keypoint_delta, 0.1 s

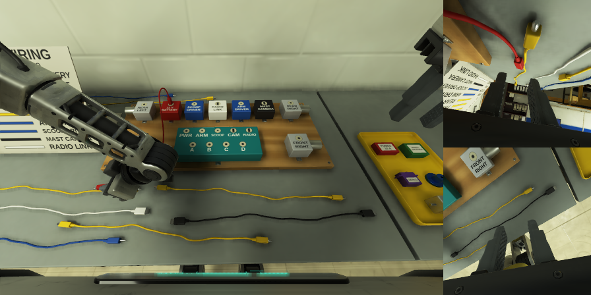R 280 162 181, 0 100 0, 94 0 -34, 30. L -294 399 188, -82 57 7, -9 0 -100, 30. Base. Head 0 53. Camera 449, 0 80 60, 100 0 0

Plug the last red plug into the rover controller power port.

R500500500 L477514503501500498499500498 B500500500 E500500
